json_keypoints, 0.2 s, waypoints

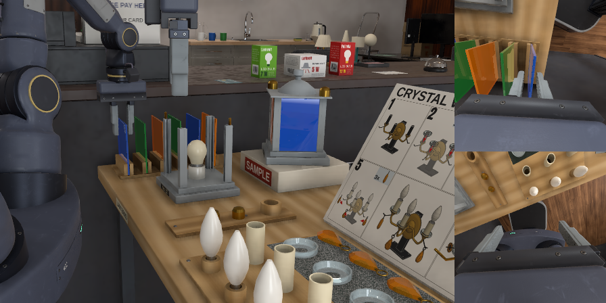R 343 -55 294, 0 0 -100, 0 -100 0, 110. L 222 461 111, 0 0 -100, -96 -29 0, 24. Base. Camera 321 -772 382, 13 96 -26, 99 -12 2
{"right": {"points": [343.4, -54.6, 413.7, 343.3, 10.3, 293.6, 343.2, -119.7, 293.7]}, "left": {"points": [222.5, 460.2, 231.0, 201.3, 454.2, 111.0, 242.9, 466.8, 110.9]}, "base": [0.0, 0.0, 0.000]}

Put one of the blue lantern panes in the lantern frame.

{"right": {"points": [343.2, -54.9, 413.7, 343.1, 10.1, 293.7, 343.0, -119.9, 293.7]}, "left": {"points": [222.1, 460.2, 231.2, 212.5, 457.7, 111.2, 231.7, 463.3, 111.2]}, "base": [0.9, -0.4, 0.000]}
